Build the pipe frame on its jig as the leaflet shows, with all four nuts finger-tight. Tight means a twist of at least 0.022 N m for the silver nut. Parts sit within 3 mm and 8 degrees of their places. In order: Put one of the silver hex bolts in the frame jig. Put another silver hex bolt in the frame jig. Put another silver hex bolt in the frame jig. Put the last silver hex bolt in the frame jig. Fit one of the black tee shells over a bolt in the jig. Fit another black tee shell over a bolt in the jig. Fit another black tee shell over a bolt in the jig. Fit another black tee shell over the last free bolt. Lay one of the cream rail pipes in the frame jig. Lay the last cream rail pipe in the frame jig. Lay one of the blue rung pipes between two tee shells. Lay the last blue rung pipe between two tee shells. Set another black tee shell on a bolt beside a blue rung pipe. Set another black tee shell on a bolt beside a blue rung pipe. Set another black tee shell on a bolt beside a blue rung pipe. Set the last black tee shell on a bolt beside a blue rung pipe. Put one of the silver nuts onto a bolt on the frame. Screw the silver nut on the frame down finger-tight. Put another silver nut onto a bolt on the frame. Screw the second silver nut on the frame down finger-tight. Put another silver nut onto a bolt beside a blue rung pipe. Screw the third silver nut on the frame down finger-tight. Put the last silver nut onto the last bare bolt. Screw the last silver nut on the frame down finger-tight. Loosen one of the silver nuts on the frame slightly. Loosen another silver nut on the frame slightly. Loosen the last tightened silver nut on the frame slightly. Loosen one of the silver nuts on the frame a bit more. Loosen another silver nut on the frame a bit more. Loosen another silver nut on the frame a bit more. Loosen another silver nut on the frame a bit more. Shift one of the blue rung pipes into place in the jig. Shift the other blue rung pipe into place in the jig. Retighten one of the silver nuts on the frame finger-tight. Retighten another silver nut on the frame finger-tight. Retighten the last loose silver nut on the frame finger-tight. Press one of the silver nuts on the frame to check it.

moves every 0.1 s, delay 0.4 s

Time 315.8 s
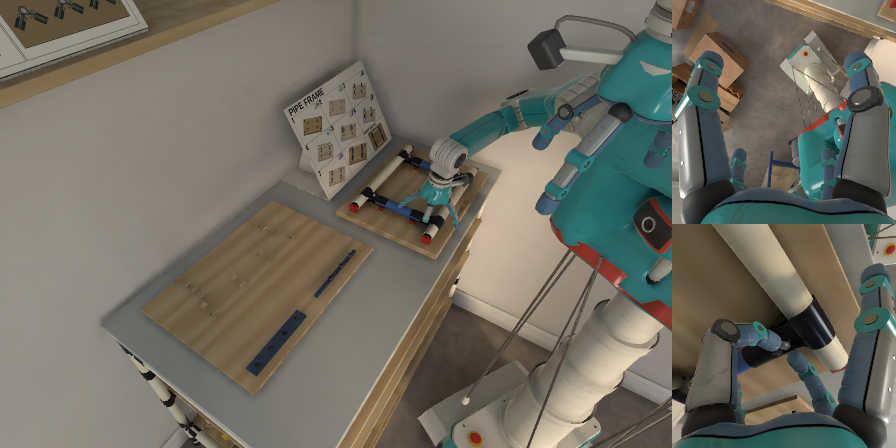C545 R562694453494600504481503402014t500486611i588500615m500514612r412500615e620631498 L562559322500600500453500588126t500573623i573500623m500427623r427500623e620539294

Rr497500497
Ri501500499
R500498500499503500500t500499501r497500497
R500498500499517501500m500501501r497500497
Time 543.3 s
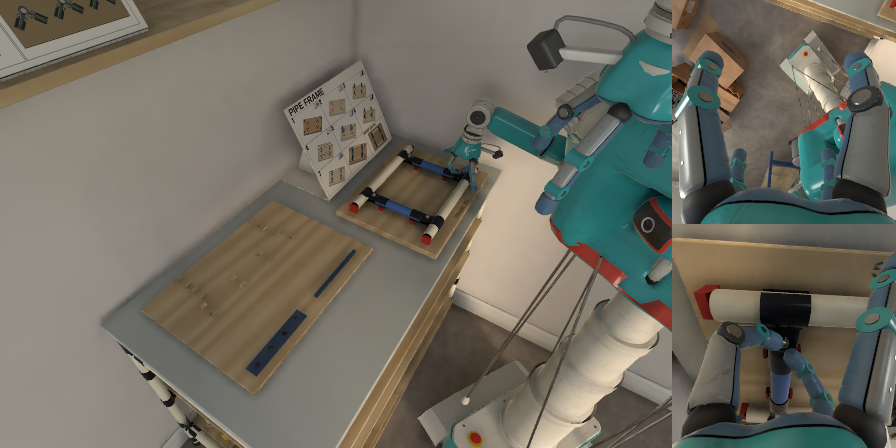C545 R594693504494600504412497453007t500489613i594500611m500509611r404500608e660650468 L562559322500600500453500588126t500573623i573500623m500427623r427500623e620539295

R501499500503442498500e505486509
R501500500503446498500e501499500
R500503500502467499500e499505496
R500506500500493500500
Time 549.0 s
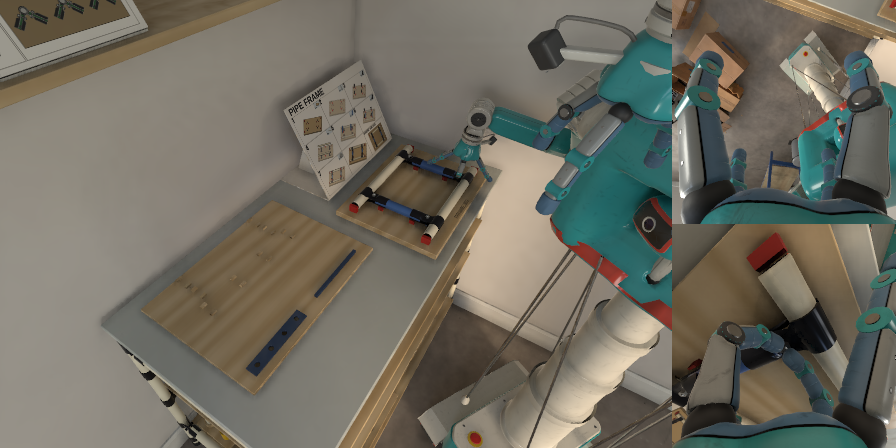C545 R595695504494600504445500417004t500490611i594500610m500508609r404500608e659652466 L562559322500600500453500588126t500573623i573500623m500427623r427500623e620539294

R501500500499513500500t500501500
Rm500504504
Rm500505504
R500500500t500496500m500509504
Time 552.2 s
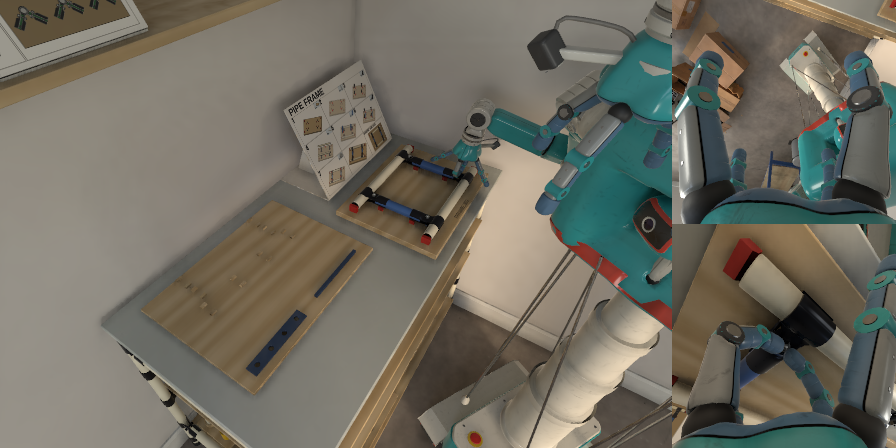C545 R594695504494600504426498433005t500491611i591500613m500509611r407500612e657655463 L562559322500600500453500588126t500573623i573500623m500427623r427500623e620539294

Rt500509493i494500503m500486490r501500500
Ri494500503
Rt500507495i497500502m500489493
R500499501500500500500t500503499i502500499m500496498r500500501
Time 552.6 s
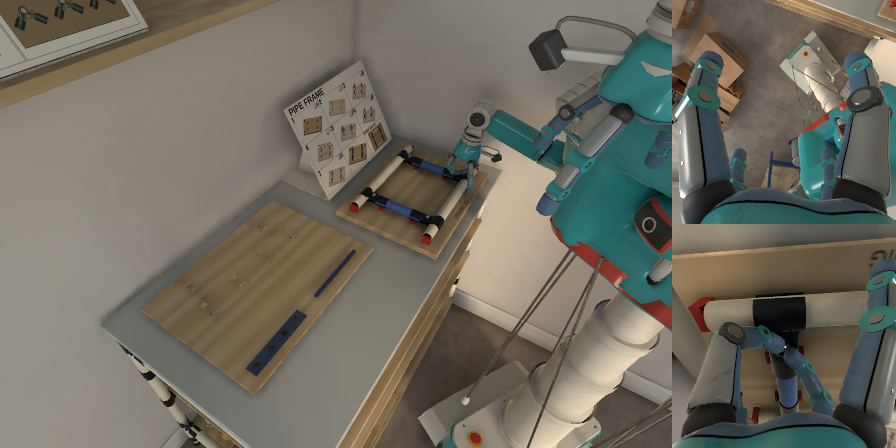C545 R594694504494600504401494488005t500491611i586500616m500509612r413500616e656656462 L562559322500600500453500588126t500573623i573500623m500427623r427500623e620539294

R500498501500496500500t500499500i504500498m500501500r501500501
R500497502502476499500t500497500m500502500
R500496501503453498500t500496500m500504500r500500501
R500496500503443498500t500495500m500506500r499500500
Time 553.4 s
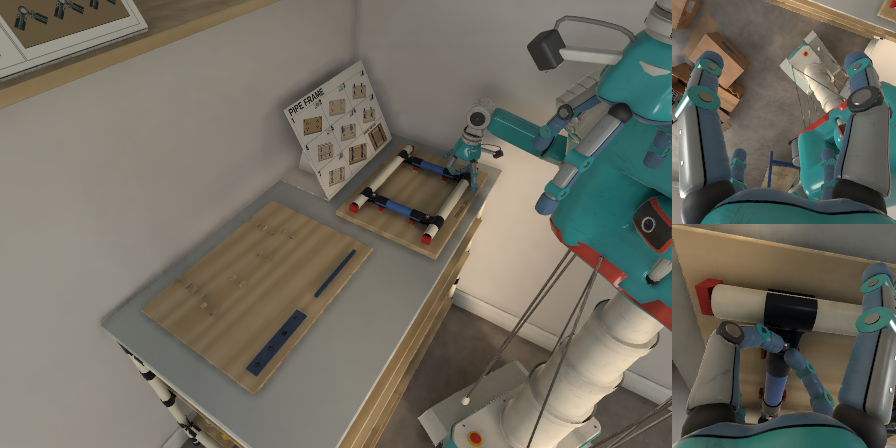C545 R594694504495600504417498444010t500488611i584500617m500512612r414500617e662648469 L562559322500600500453500588126t500573623i573500623m500427623r427500623e620539294

R501501500503446498500i503500497m500500499r494500495e503489507
R500500500502466499500
hold
hold
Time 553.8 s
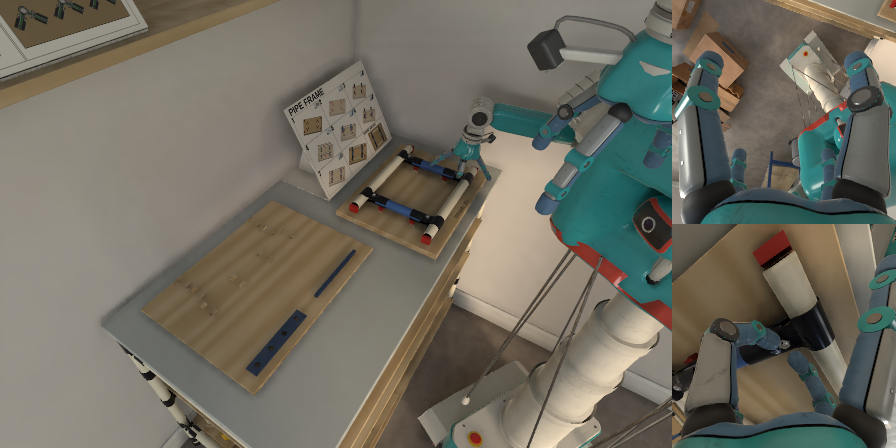C545 R594694504495600504491503400016t500486611i593500611m500515612r409500613e665637477 L562559322500600500453500588126t500573623i573500623m500427623r427500623e620539294

hold
R500500500500500500500t500505500i504500496m500495500e499505497
R500501500e498509494
R500501500500502500500e497510493
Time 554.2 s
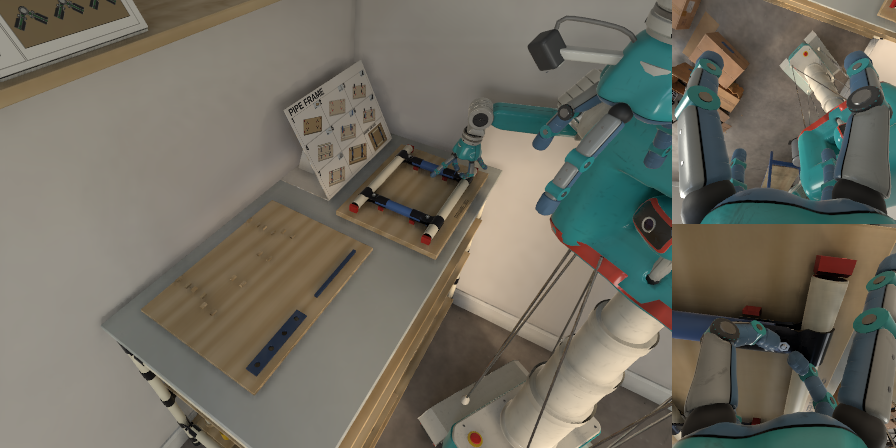C545 R594694504494600504532505405015t500486611i592500612m500514611r404500609e666635478 L562559322500600500453500588126t500573623i573500623m500427623r427500623e620539294

R500500500499507500500t500504501m500495500e497512492
R500500500498527501500m500495500
R500500500497547502500t500504501m500495500e491524482
R500500500497556502500t500500499m500496497
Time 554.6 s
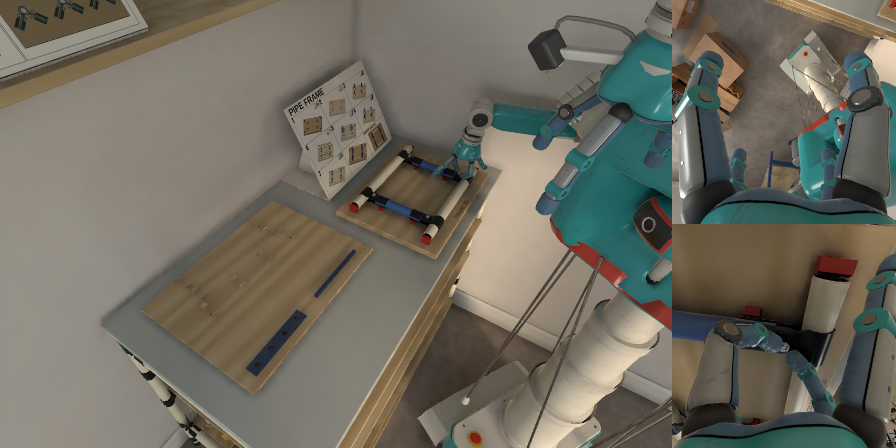C545 R594695504494600504531506405007t500490610i592500612m500511611r404500609e665638476 L562559322500600500453500588126t500573623i573500623m500427623r427500623e620539294

R500501500497558502500t500503496i502500498m500491492r503500503
R500501500496558502500t500505495i499500501m500488490r505500504
R500500500496558502500t500503498i498500502m500493494r505500504
R501500501497558502500t500502500m500494496r505500504e490513489
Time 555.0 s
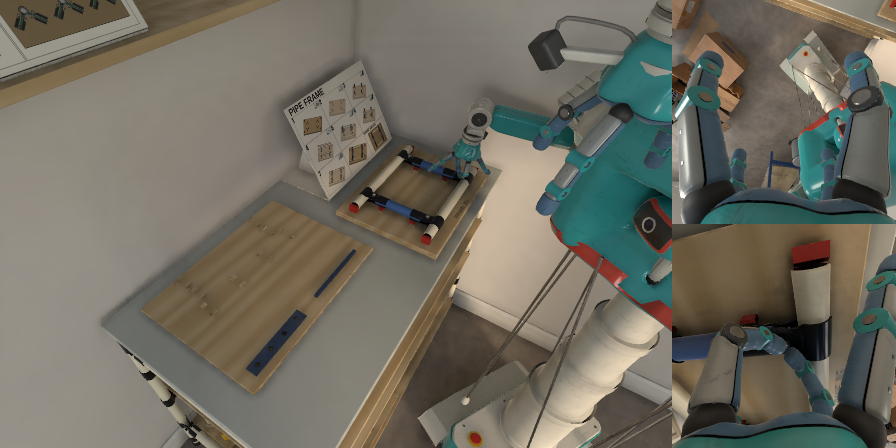C545 R594694504494600504483503402003t500493611i592500612m500510613r404500609e662647470 L562559322500600500453500588126t500573623i573500623m500427623r427500623e620539294

R502499501497554501500t500501500i499500501m500494496r505500504e495507494
R502499501498533501500t500502500i498500501m500493496r505500504
Rt500502499m500492495
R502499501500502500500t500503499i498500501m500491494r502500501
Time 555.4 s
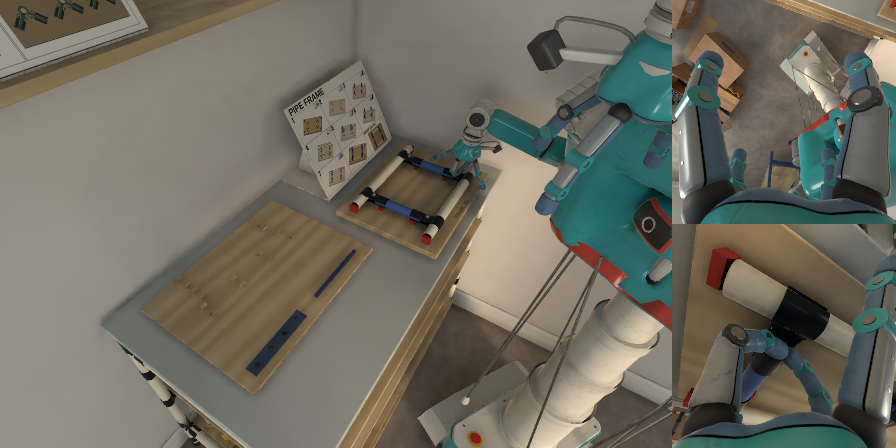C545 R594695504494600503413496450000t500496608i590500614m500506609r409500613e657655463 L562559322500600500453500588126t500573623i573500623m500427623r427500623e620539294

Rt500504498i495500503m500490493
Ri494500504m500489492r501500501
Rt500504497i495500503r502500501
R502499501t500501499i501500499m500493495r499500500e503496504
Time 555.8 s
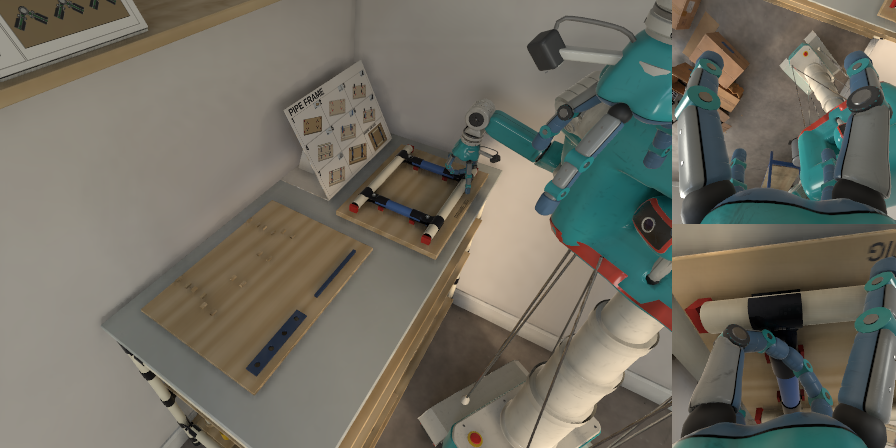C545 R594695504494600504401494489000t500496608i588500615m500506610r413500616e655657462 L562559322500600500453500588126t500573623i573500623m500427623r427500623e620539294

R501497501500496499500t500494501i509500494m500501498r494500495e508490509
R501496501502475499500t500490503i511500492m500507501r491500494e515480517
R501496500503453499500t500490503i510500492m500509502r492500494e518473522
R501497500503443498500t500494502i506500495m500507502r493500494e514477518
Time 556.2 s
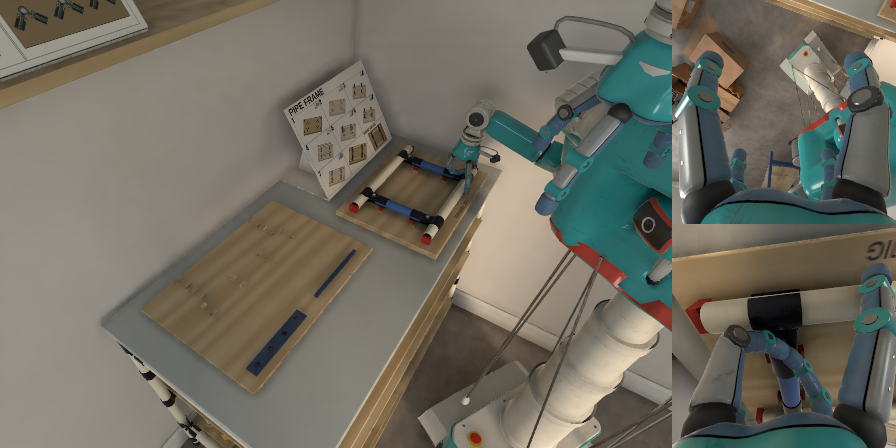C545 R594695504494600504401494489000t500497608i583500618m500506610r415500617e656656462 L562559322500600500453500588126t500573623i573500623m500427623r427500623e620539294

R500498500503442498500
R500498500503442498500e510476518
R501498500503442498500
R501500500503442498500r498500498e506479514
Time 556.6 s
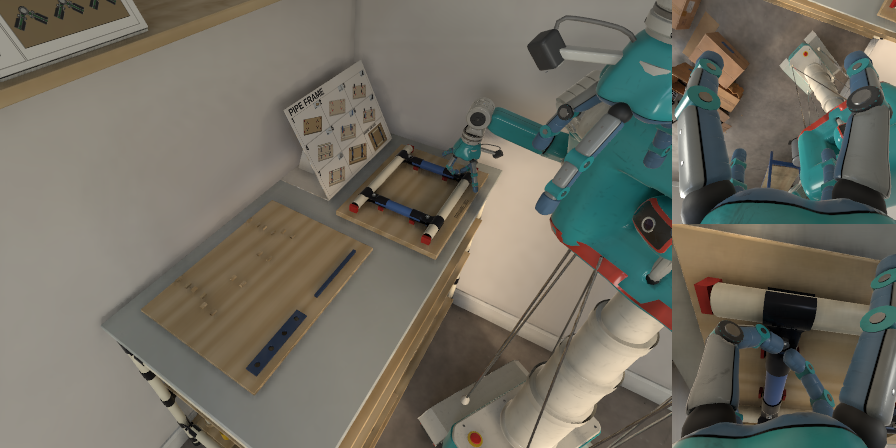C545 R594694504494600504417497444012t500487611i593500611m500512611r406500611e662647470 L562559322500600500453500588126t500573623i573500623m500427623r427500623e620539294

R500501500503446498500e501494504
R500500500502466499500r498500498e499503498
hold
Rr498500498
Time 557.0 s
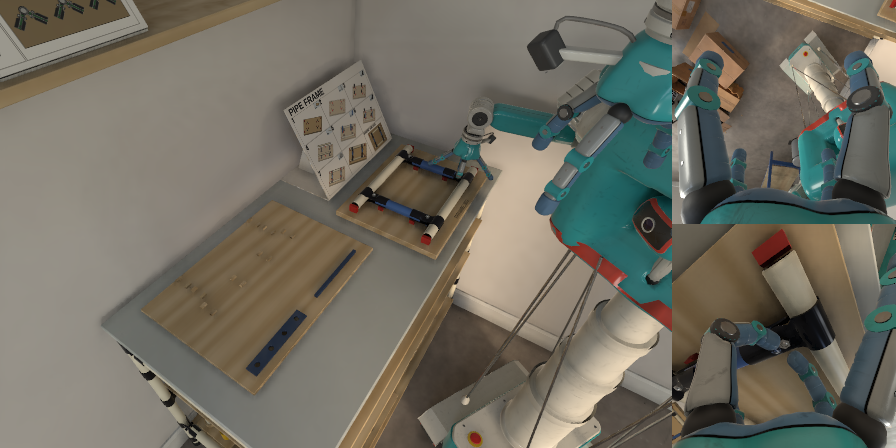C545 R594694504494600504491503400015t500486611i596500609m500514611r406500611e666636478 L562559322500600500453500588126t500573623i573500623m500427623r427500623e620539294

R500499500500500500500r498500498
Rt500504500m500496500r496500497
R500500500t500505500m500495500e499504497
R500501500m500495500e498508494
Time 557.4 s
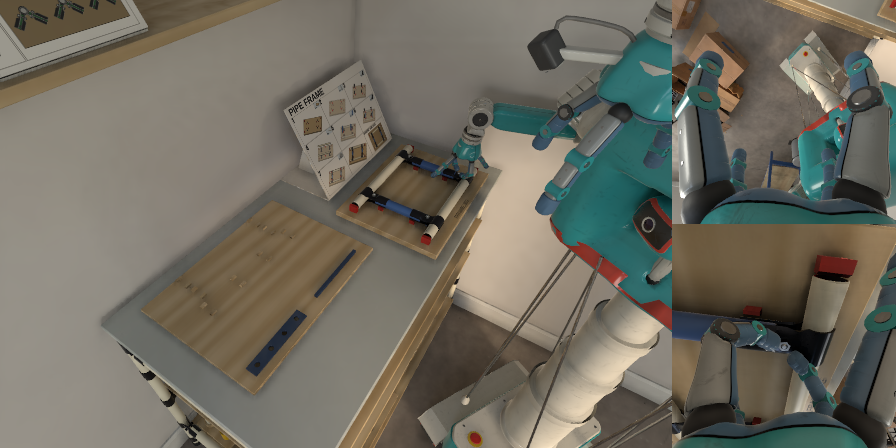C545 R594694504494600503531505405015t500486611i596500609m500514611r408500612e665637477 L562559322500600500453500588126t500573623i573500623m500427623r427500623e620539294

R500501500500502500500t500504501m500495500e498509493
R500500500500504500500t500504501m500495500e498509494
R500500500500505500500m500500499e498507495
R500500500499507500500t500502498m500493495r499500499e498506496
R500501500498519501500t500507493i496500503m500484486r501500501
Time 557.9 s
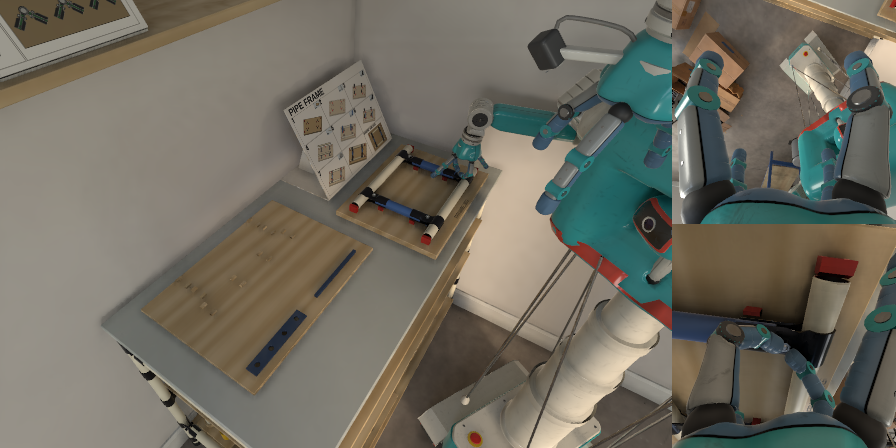C545 R594695504494600504531505405005t500491610i596500609m500510611r406500610e665640475 L562559322500600500453500588126t500573623i573500623m500427623r427500623e620539294

R500501500498531501500t500512488i495500504m500476478r504500503
R501500500498536501500t500514487i495500504m500475476r506500504
R501500500498538501500i495500504r506500505
R501500500498539501500i495500504r506500504
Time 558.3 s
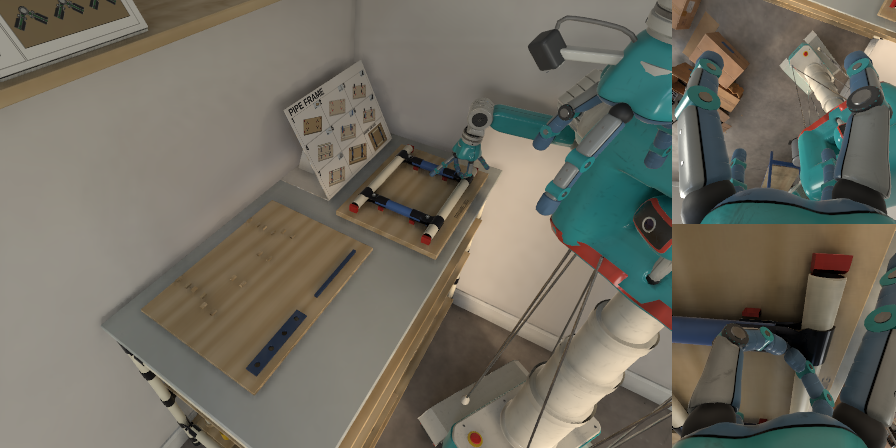C545 R594694504494600504521505402003t500493610i596500609m500510612r406500610e664643473 L562559322500600500453500588126t500573623i573500623m500427623r427500623e620539294

R501500500498538501500i494500504r506500504
R501500500498538501500i494500504m500477477r506500504
R501500500497538501500i494500504r506500503
R501500500497538502500i494500503r505500503
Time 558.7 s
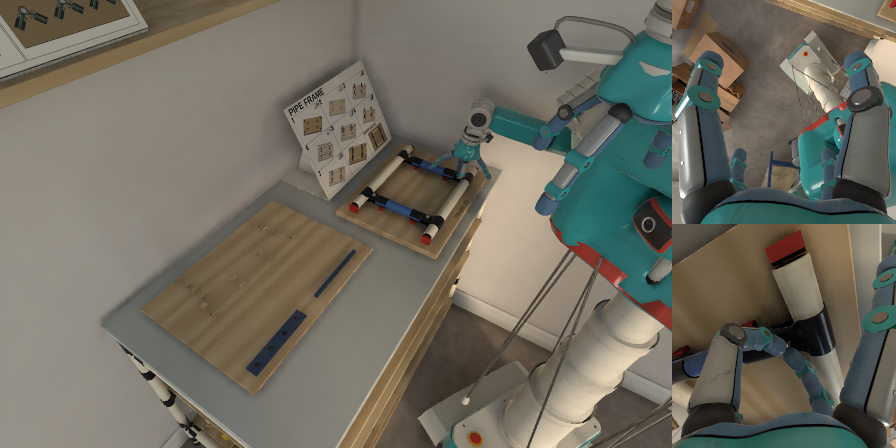C545 R594695504494600504467502406002t500493610i590500614m500509611r411500615e661649468 L562559322500600500453500588126t500573623i573500623m500427623r427500623e620539294

R501500499498536501500i494500503e495508493
R501500499499523500500r504500502
R501500499499508500500i495500502r502500501
hold
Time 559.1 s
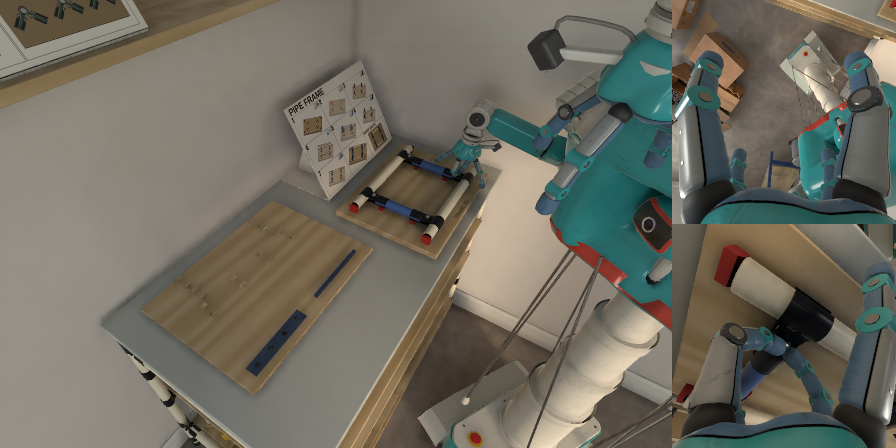C545 R594695504494600504422497438002t500493610i583500618m500509611r419500619e657655463 L562559322500600500453500588126t500573623i573500623m500427623r427500623e620539294

Rr501500500
Rt500511490m500481483
R501499500t500501500i504500498m500497499r497500498
R500496501500497500500t500492503i510500495m500508503r490500494
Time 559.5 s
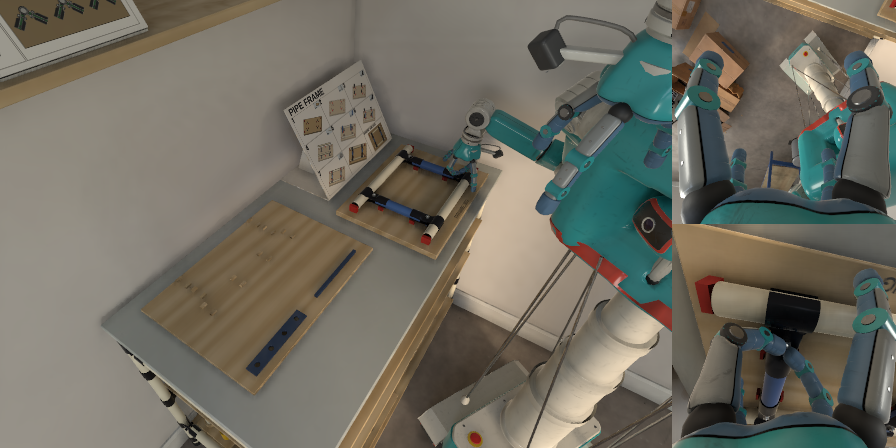C545 R594695504494600504408496461002t500493610i577500621m500509612r422500621e656656463 L562559322500600500453500588126t500573623i573500623m500427623r427500623e620539295

R500495501502479499500t500490503i515500491m500510503r488500493
R500496500503461499500m500509502r489500493
R501497500503453498500i509500494r491500494
R501497500502451498500i506500496r492500494e512477518
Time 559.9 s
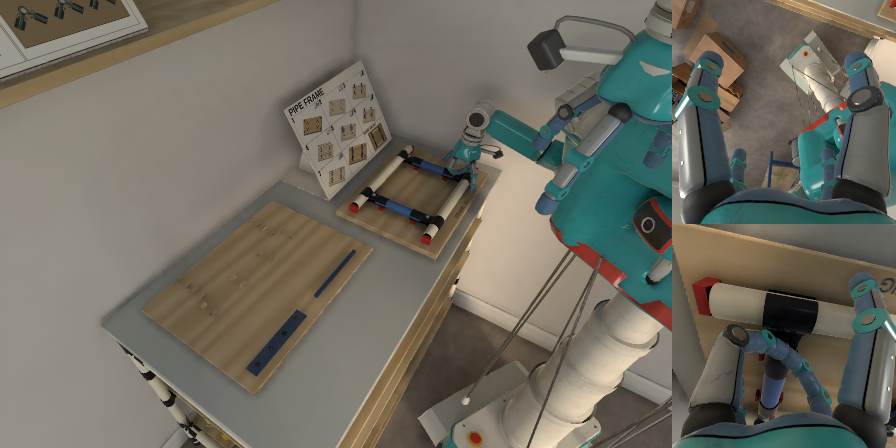C545 R594695504494600504408496461000t500496608i576500621m500504608r423500621e656656462 L562559322500600500453500588126t500573623i573500623m500427623r427500623e620539295

R500498500502451498500i505500497
R500499500503451499500i504500497
R500500500503451499500e507482513
R501501500502455498500r499500499e502494505
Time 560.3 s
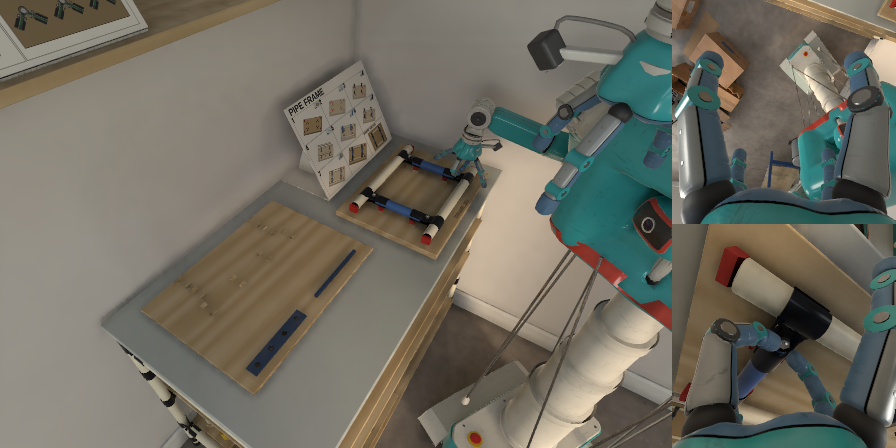C545 R594694504494600504445501416014t500486611i591500612m500514611r408500612e662646470 L562559322500600500453500588126t500573623i573500623m500427623r427500623e620539294

R501500500501472499500
R500499500
Rt500500501
hold
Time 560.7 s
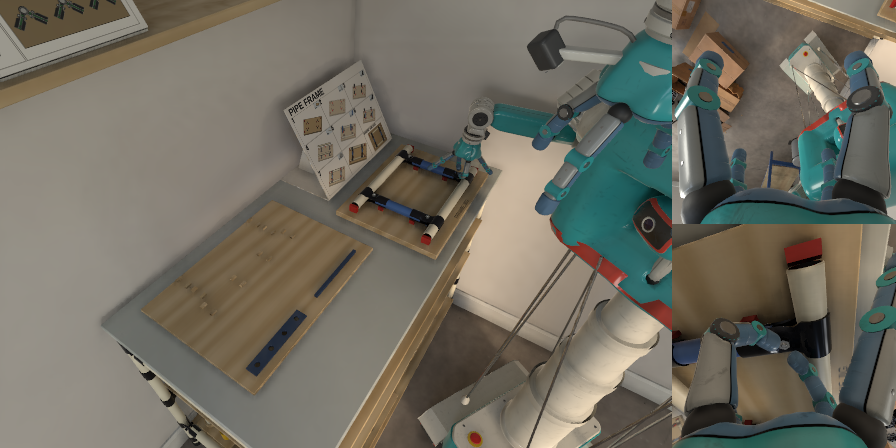C545 R594694504494600504516505401015t500486611i596500609m500514611r405500609e665639476 L562559322500600500453500588126t500573623i573500623m500427623r427500623e620539295

R500499500500503500500
R500499500499520501500e496511491
R500499500498535501500t500499501
R500499500499526501500
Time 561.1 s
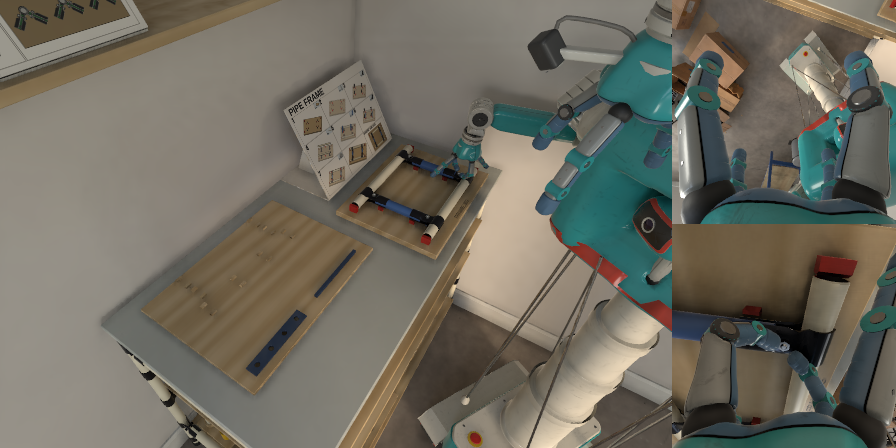C545 R594694504494600503532505405015t500486611i596500609m500514611r404500609e665639476 L562559322500600500453500588126t500573623i573500623m500427623r427500623e620539295

R500499500500510500500t500499500
hold
hold
R501499501t500505500m500495500
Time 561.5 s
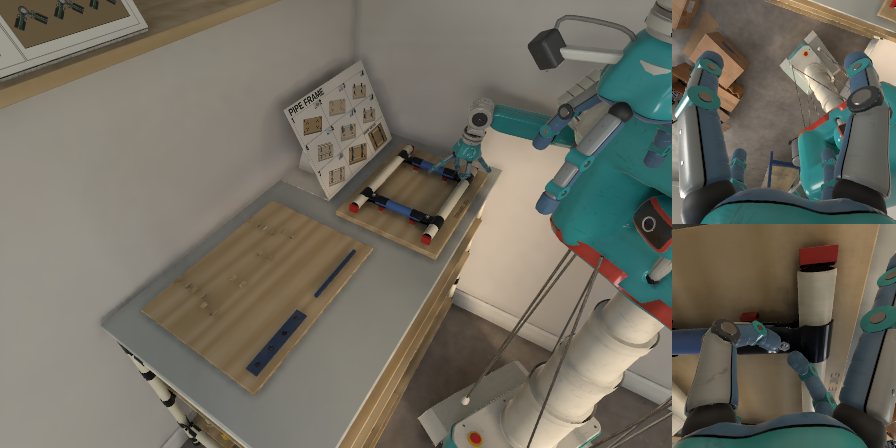C545 R594694504494600503499503400015t500486611i596500609m500514611r404500609e664644472 L562559322500600500453500588126t500573623i573500623m500427623r427500623e620539294

R501500501
Rt500505500m500495500
R500499500500502500500t500505500m500494500
Rt500505500m500499500
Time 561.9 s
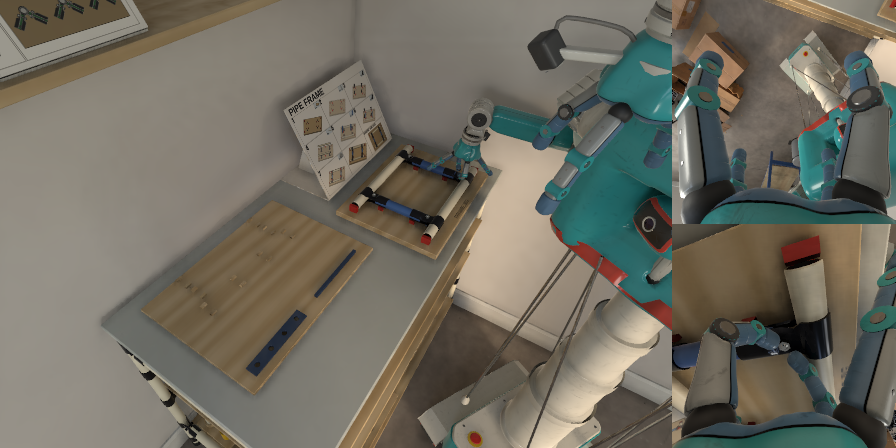C545 R594695504494600504495504400014t500486611i596500609m500514611r404500609e663644472 L562559322500600500453500588126t500573623i573500623m500427623r427500623e620539294

R500499500499505500500t500503498m500495497
R500500500498517501500t500503496i498500501m500493494r503500502e496511493
R500500500498529502500i498500502r504500503
R500499500498534501500i497500502r505500504
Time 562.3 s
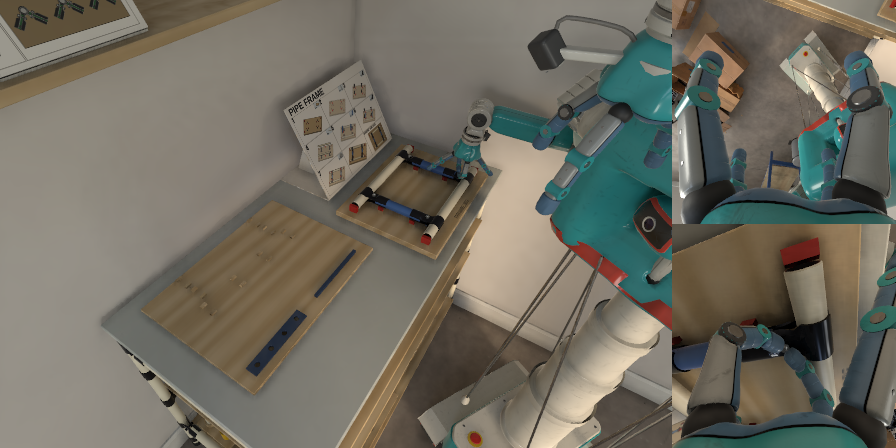C545 R594695504494600504494504400005t500491612i596500609m500510613r404500609e663644472 L562559322500600500453500588126t500573623i573500623m500427623r427500623e620539294

R500499500498532501500t500504497i495500504m500493495
R501499500499520501500t500505497m500492495r503500503e494510491
R501499500500507500500t500505496i495500504m500491494r504500503
R500499500
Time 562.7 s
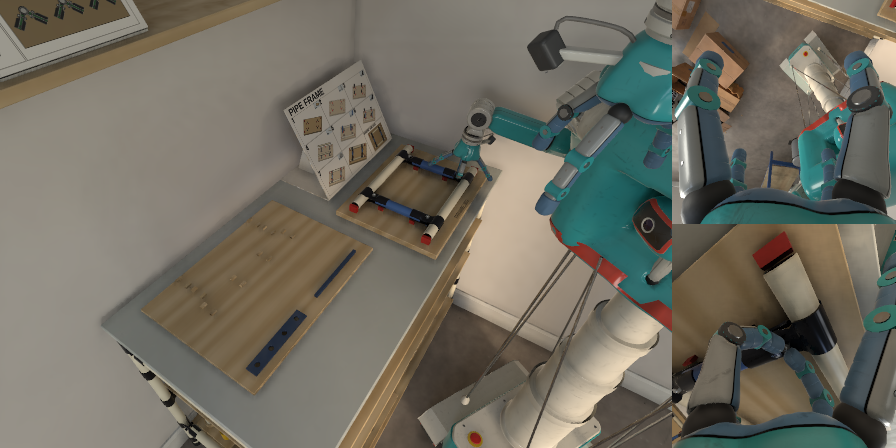C545 R594695504494600503458501409005t500491611i594500610m500509611r407500611e661649468 L562559322500600500453500588126t500573623i573500623m500427623r427500623e620539295

Rt500506495i496500503m500489492r502500501
Rt500507495r503500502
Rt500505496i499500501m500491494
R500498500t500501499i501500499m500497498r501500500
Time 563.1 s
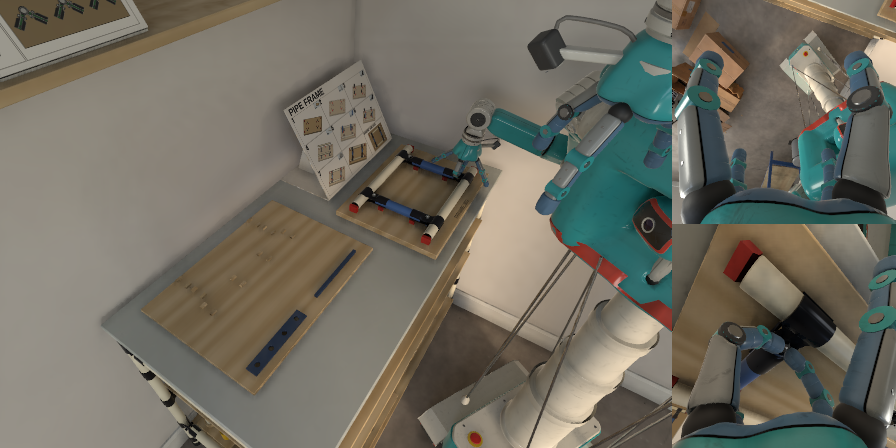C545 R594695504494600504442500419005t500491611i589500615m500509611r412500615e660652466 L562559322500600500453500588126t500573623i573500623m500427623r427500623e620539295

R500497500t500499500m500501500r499500499
Rt500497500i501500499m500503500r498500499
R501497500t500496500m500504500
Rt500496500i504500497m500505500r496500498
Ri506500495m500503500r495500496
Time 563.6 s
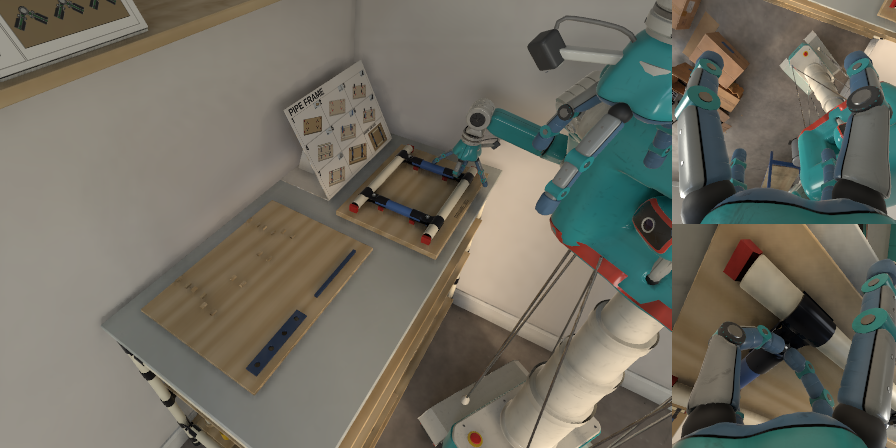C545 R594695504494600504442500418005t500491611i587500616m500509611r414500616e659652466 L562559322500600500453500588126t500573623i573500623m500427623r427500623e620539295

Ri507500495r494500495
Rt500499500i505500496r495500496
R500499500500497500500i503500497r496500497
R500498500501481499500i502500498
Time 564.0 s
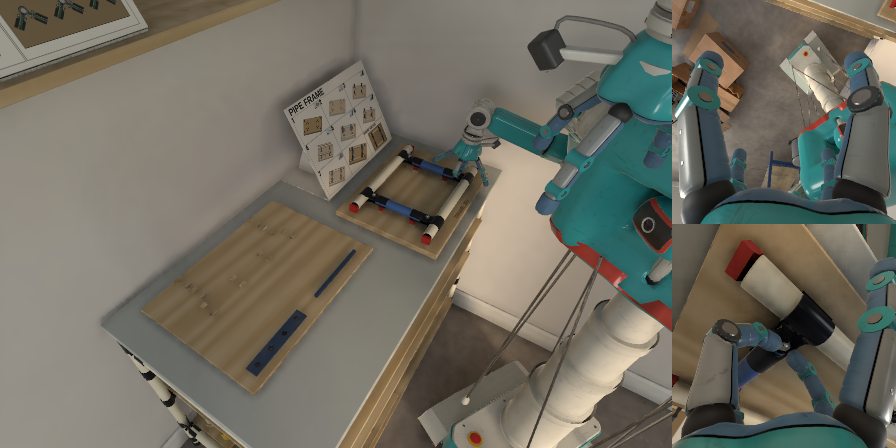C545 R595694504494600504442500418014t500487611i590500613m500514611r410500614e660652466 L562559322500600500453500588126t500573623i573500623m500427623r427500623e620539295

R500498501502466499500r499500499
R500498501502460499500e509482513
R500499500502459498500
R500499500503459498500
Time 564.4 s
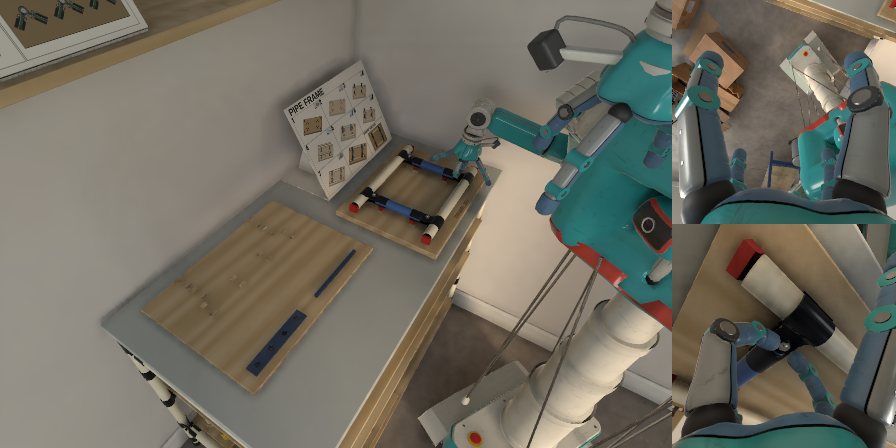C545 R594694504494600504453501412015t500486611i595500609m500514611r404500609e661650468 L562559322500600500453500588126t500573623i573500623m500427623r427500623e620539295

R500498500502463499500r498500498e507484511
R501498499501478500500
hold
hold
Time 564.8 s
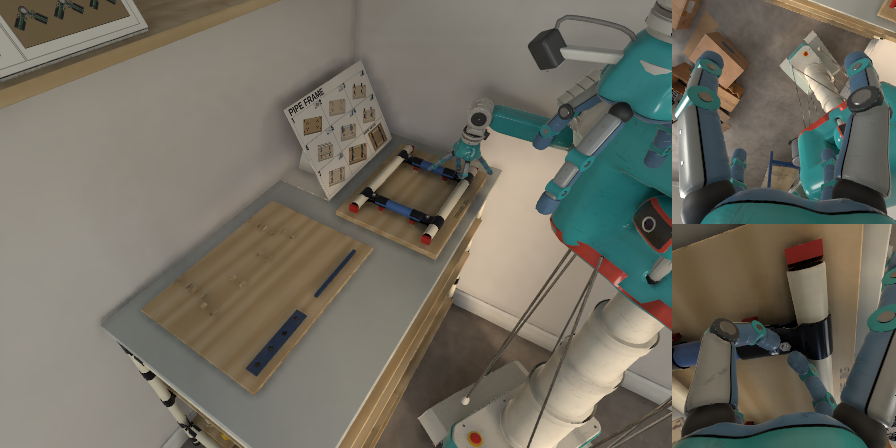C545 R594694504495600504513505401015t500486611i596500608m500514611r405500610e664641474 L562559322500600500453500588126t500573623i573500623m500427623r427500623e620539294

Rt500501500m500499500r499500499
R500500501t500505500m500495500
R500501500
R500501500500502500500t500504501m500495500r498500498
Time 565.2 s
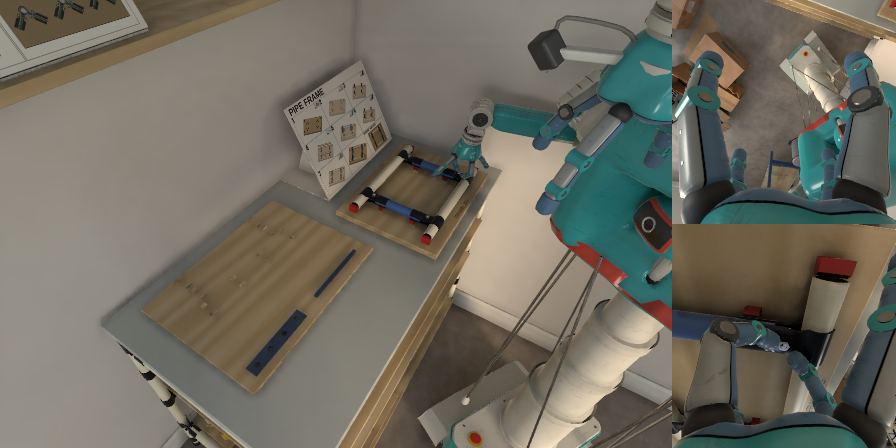C545 R595694504494600504532506405015t500486611i596500608m500514611r405500610e665639475 L562559322500600500453500588126t500573623i573500623m500427623r427500623e620539294

R499500500499504500500t500504501m500495500
R500500500499505500500t500504501m500495500
R500500500500507500500t500504500m500500499
R500501500499520501500t500502498i500500501m500494495r498500498
R500501500498534501500t500508493i497500503m500484487r501500500
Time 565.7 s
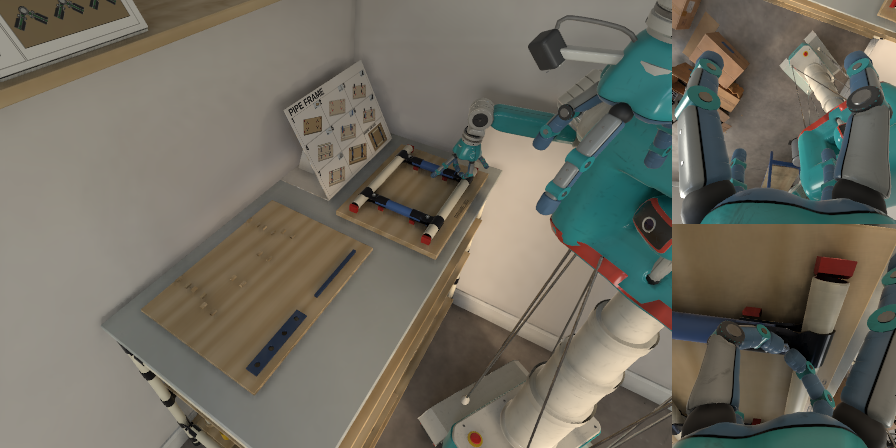C545 R594695504494600504530506405005t500491610i596500608m500510612r406500610e665640475 L562559322500600500453500588126t500573623i573500623m500427623r427500623e620539294

R500500499497540501500t500512488i495500504m500476478r503500502e491521485
R500500500497542502500t500514487i493500506m500475476r505500504
R500500500498542502500i493500505m500475475r504500503
R500500500498542501500i495500503r503500502e488519485
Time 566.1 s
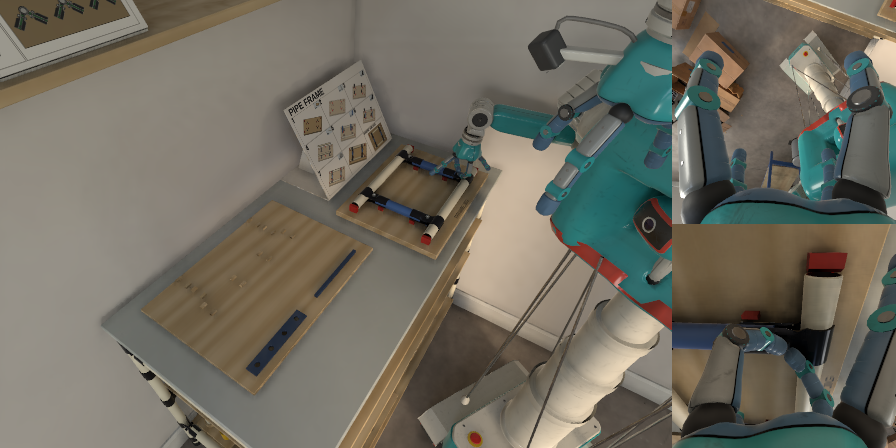C545 R594695504494600504507504400003t500494610i597500608m500510612r406500611e664643473 L562559322500600500453500588126t500573623i573500623m500427623r427500623e620539294

R500500500497542501500i496500502
R501500500497542502500i494500503e490513489
R501500500497542502500e494508493
R500500500498539501500i494500503r498500499e498502498
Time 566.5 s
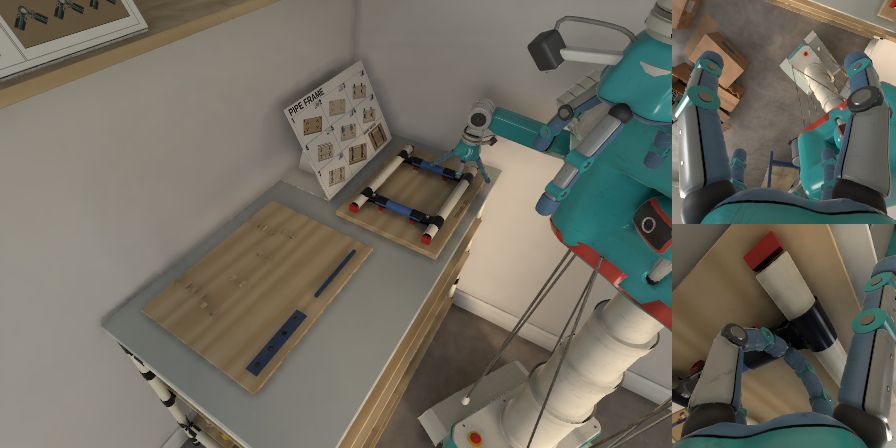C545 R594695504494600504448500415002t500494610i588500616m500509612r414500617e659652466 L562559322500600500453500588126t500573623i573500623m500427623r427500623e620539294

R500500499499524500500t500514487i494500503
R502499500499509500500t500511491m500479481
R501499500i496500502m500480482
R500499500500500500500
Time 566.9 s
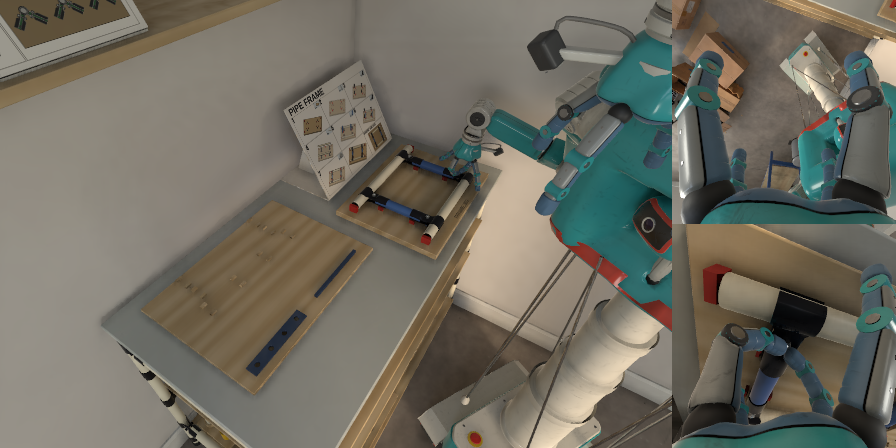C545 R594695504493600503408495461000t500498607i582500619m500506610r417500619e657655463 L562559322500600500453500588126t500573623i573500623m500427623r427500623e620539294

Ri499500501
R501498500t500506494i505500498m500486487r497500498
R501497500500496500500t500496500i512500494m500499497r496500497
R500496501501478499500t500489503i516500490m500509502r491500493
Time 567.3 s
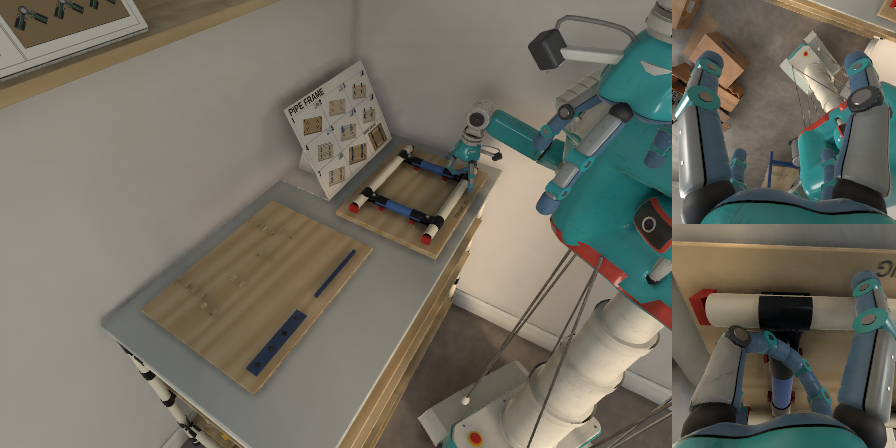C545 R594695504494600504403495475000t500497608i576500621m500505609r415500618e657655463 L562559322500600500453500588126t500573623i573500623m500427623r427500623e620539294

R499495501503457498500i514500490m500510502
R500496501503448498500i509500493r493500494
R501498500503447498500t500497501i506500495r494500495
R501499500503447498500i503500497r497500497e511476517
